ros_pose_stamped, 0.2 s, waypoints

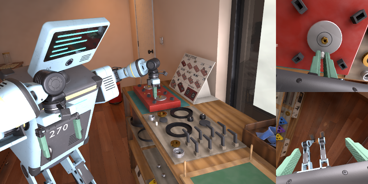R 351 -177 1110, 0 0 -100, 0 -100 0, 110. L 186 609 979, 0 0 -100, 74 -67 0, 9. Base. Camera 929 -491 1479, -59 74 -33, 79 60 -8
right_pose: {position: {x: 0.3513, y: -0.1765, z: 1.1097}, orientation: {x: -1.000, y: 0.000, z: -0.001, w: 0.001}}
right_gripper: {position: 0.1100}
left_pose: {position: {x: 0.1864, y: 0.6094, z: 0.9789}, orientation: {x: -0.913, y: -0.408, z: -0.001, w: 0.001}}
left_gripper: {position: 0.0087}
base: {forward: 0.0000, left: 0.0000, turn_left: 0.000}

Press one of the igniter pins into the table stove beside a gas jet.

right_pose: {position: {x: 0.3516, y: -0.1751, z: 1.1098}, orientation: {x: -1.000, y: 0.000, z: 0.000, w: 0.000}}
left_pose: {position: {x: 0.1857, y: 0.6102, z: 0.9699}, orientation: {x: -0.913, y: -0.408, z: 0.003, w: 0.000}}
left_gripper: {position: 0.0000}
